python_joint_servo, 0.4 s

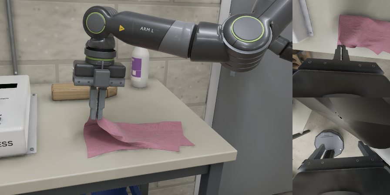R joints -8 -2 122 -2 -114 -3, 325 -233 855, 0 0 -100, 0 -100 0, 110. L joints 21 48 68 40 -94 -57, 500 578 910, 2 9 -100, -72 -69 -8, 4. Torso joints 811. Camera 129 1100 1207, 40 -84 -37, -89 -44 6
right.servo_j([-0.140, -0.041, 2.133, -0.042, -1.997, -0.057])
right.gripper.move(0.110)
left.servo_j([0.375, 0.838, 1.190, 0.700, -1.634, -0.998])
left.gripper.move(0.004)
torso.move(0.811)

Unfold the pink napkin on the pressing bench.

right.servo_j([-0.140, -0.042, 2.133, -0.044, -1.997, -0.058])
left.servo_j([0.468, 0.744, 1.265, 0.536, -1.741, -0.928])
left.gripper.move(0.007)
